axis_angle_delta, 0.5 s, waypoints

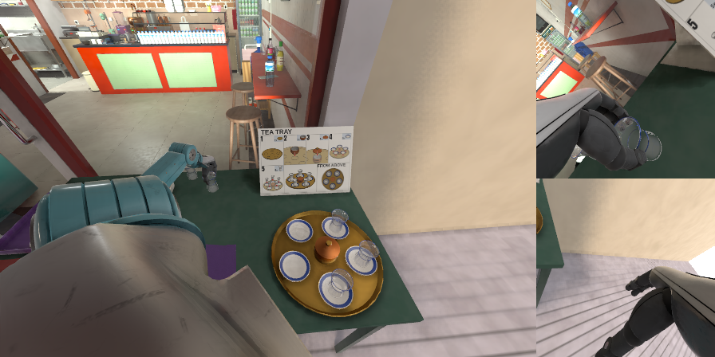R 383 -276 211, 0 0 -100, 100 0 0, 96, tips 15 -12 123, 21 106 124, 4 106 125. L 282 722 105, 0 0 -100, -74 -68 0, 43, tips 16 -14 124, 21 -72 125, 4 -73 125. Base. Head 52 42. Camera 85 66 672, 46 59 -67, 79 -62 0

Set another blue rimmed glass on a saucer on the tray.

right position: 0.0 0.0 0.0
left position: 2.4 -6.1 1.3; rotation: -0.02 -0.07 -1.00 6.1; gripper: 2.8; thumb: 0.0 -1.0 -0.1; index: 0.0 0.6 -0.1; middle: 0.1 0.5 -0.1
base: 0.0 0.0 0.0
